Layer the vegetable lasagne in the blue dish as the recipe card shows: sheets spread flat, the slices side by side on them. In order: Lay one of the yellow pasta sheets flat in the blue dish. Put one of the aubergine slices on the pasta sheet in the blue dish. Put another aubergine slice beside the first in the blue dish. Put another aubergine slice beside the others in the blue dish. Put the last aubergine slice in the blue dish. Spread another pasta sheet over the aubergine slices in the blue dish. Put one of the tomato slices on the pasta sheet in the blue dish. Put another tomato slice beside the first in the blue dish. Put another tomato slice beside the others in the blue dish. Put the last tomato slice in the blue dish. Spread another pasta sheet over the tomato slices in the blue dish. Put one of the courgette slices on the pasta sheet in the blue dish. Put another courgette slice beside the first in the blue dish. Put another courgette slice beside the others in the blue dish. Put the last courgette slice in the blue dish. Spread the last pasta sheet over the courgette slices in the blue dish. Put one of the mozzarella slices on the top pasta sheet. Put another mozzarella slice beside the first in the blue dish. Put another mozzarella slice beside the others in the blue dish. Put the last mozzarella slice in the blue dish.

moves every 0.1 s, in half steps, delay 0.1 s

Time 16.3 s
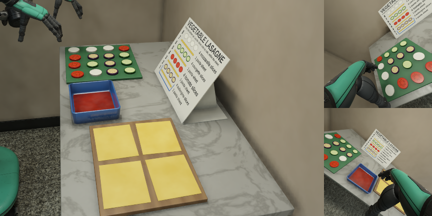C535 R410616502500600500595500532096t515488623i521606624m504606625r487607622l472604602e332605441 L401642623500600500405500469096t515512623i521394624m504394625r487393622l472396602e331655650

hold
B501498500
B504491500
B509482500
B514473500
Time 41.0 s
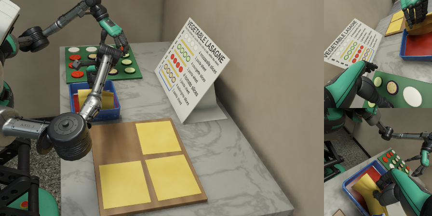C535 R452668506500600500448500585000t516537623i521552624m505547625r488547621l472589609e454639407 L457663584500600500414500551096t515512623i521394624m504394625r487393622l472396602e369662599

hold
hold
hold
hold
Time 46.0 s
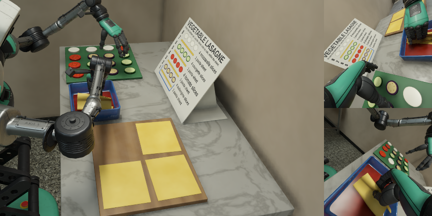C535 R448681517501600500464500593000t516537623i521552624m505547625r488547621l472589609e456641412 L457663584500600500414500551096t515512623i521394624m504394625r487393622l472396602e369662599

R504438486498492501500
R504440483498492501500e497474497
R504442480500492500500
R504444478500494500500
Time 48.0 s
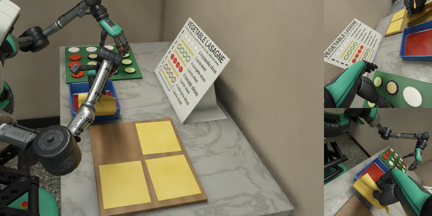C535 R456664491500600500453500588000t516537623i521552624m505547625r488547621l472589609e449639394 L457663584500600500414500551096t515512623i521394624m504394625r487393622l472396602e369662599

hold
hold
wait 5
R502492487
R506486476498498501500
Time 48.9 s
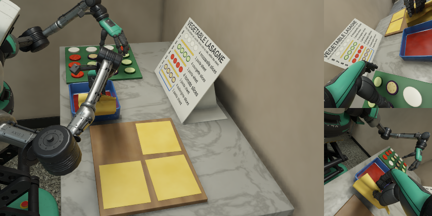C535 R456664491500600500453500588000t516537623i521552624m505547625r488547621l472589609e449639394 L457663584500600500414500551096t515512623i521394624m504394625r487393622l472396602e369662599

R508482469
R508484472e490490482
R505488482
hold
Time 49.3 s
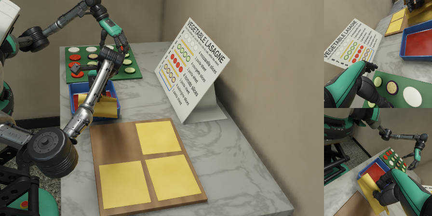C535 R457660485500600500452500588000t516537623i521552624m505547625r488547621l472589609e447637390 L457663584500600500414500551096t515512623i521394624m504394625r487393622l472396602e369662598

hold
hold
hold
hold
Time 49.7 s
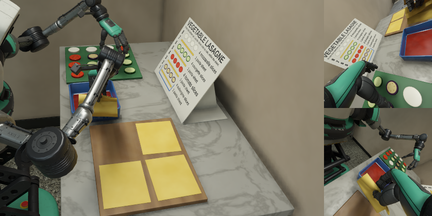C535 R457660485500600500452500588000t516537623i521552624m505547625r488547621l472589609e447638390 L457663584500600500414500551096t515512623i521394624m504394625r487393622l472396602e369662599

hold
hold
hold
hold
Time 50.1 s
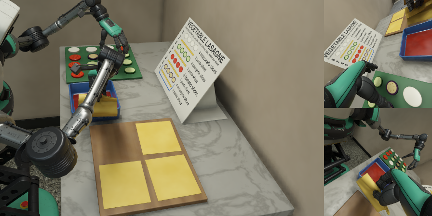C535 R457660485500600500452500588000t516537623i521552624m505547625r488547621l472589609e447638390 L457663584500600500414500551096t515512623i521394624m504394625r487393622l472396602e369662598

hold
hold
hold
hold
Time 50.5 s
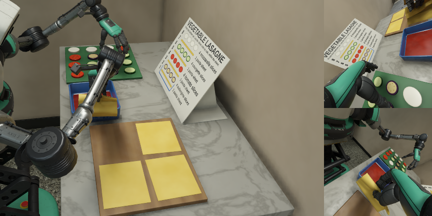C535 R457660485500600500452500588000t516537623i521552624m505547625r488547621l472589609e447638390 L457663584500600500414500551096t515512623i521394624m504394625r487393622l472396602e369662599

hold
hold
hold
hold
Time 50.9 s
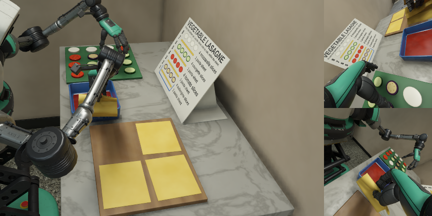C535 R457660485500600500452500588000t516537623i521552624m505547625r488547621l472589609e447638390 L457663584500600500414500551096t515512623i521394624m504394625r487393622l472396602e369662599

R498502501
R498506501
R498514504
R497518505
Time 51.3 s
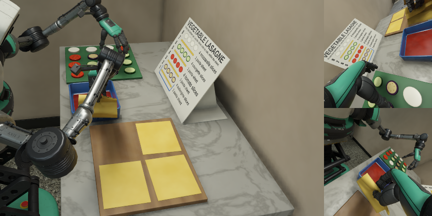C535 R457662485500600500452500588000t516537623i521552624m505547625r488547621l472589609e448638390 L457663584500600500414500551096t515512623i521394624m504394625r487393622l472396602e369662599

R497522508
R495524512
R495524518
R493520522502500499500
